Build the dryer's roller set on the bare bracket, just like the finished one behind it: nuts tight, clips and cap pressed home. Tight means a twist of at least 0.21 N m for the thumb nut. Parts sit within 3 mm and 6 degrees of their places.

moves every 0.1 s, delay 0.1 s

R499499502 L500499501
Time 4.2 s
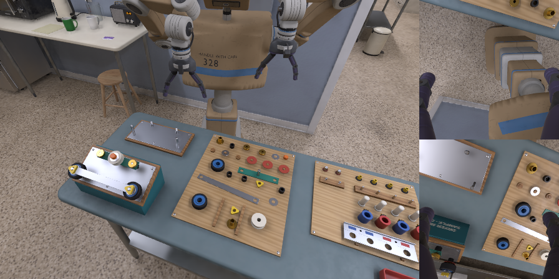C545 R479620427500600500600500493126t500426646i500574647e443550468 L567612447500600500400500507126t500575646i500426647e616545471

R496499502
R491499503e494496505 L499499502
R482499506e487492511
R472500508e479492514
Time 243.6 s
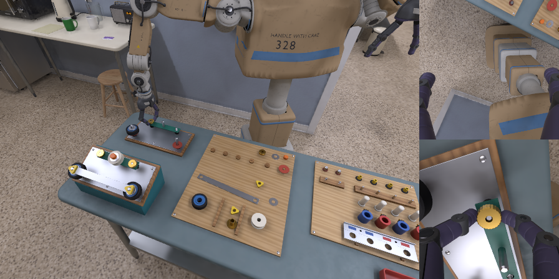C545 R431680458500600500581500558024t500479646i500520647e447557477 L646577423500600500401500489126t500575646i500426647e690510456

R501499502500547500500
R501499501500548500500
R501498501500548500500
R501498501500547500500
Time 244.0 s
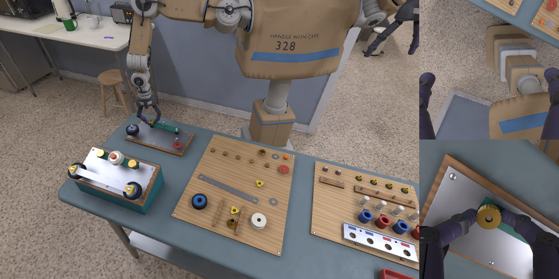C545 R431680459500600500600500499024t500479646i500520647e447558479 L646577423500600500401500489126t500575646i500426647e690511456

R501498501500548500500
R501498501500547500500
R501498501500547500500e500504507
R501499501500547500500
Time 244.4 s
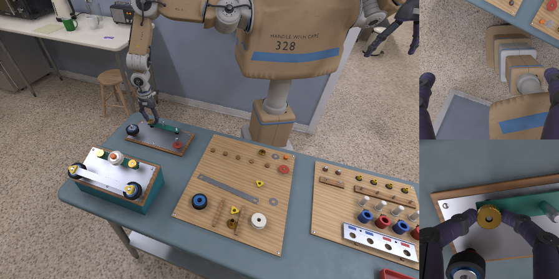C545 R432680459500600500568500426024t500479646i500520647e447560481 L646577423500600500401500489126t500575646i500426647e690511456

R501499502499547500500
R501498501500548501500
R501498501500548500500
R501499501500547500500
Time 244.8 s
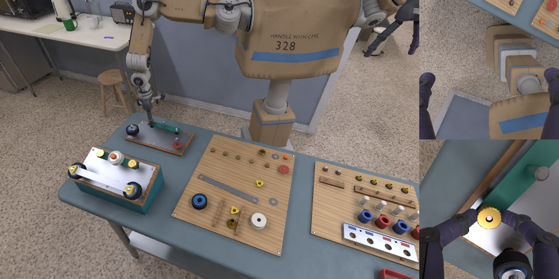C545 R432680459500600500501500400024t500480646i500520647e447561483 L646577423500600500401500489126t500575646i500426647e689511456

R501499501500547500500
R501498501499547500500e500506508
R501498502499547500500
R501499502500545500500
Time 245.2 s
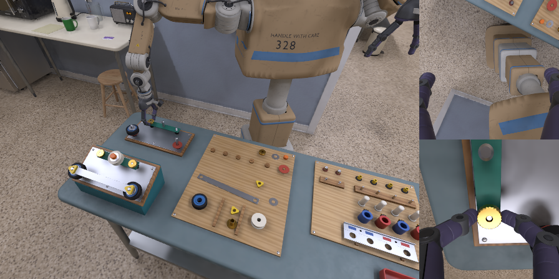C545 R432680459500600500442500418024t500480646i500520647e447563486 L646577423500600500401500489126t500575646i500426647e690510456

R500498502500537500500
R500498501500527500500
R501498501500515500500
hold
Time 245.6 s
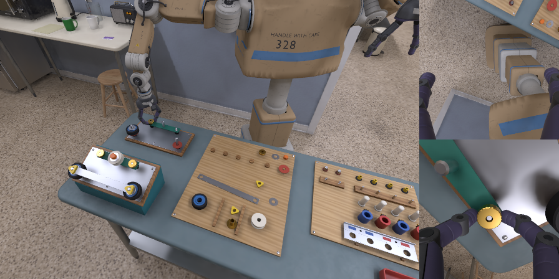C545 R432680458500600500414500450024t500480646i500520647e447564487 L646577423500600500401500489126t500575646i500426647e690510456

hold
Rt500507498i500489496
Rt500502499i500496499
Rt500499500i500501500
Rt500497500i500503500
Rt500495500i500505500
Rt500494500i500506500
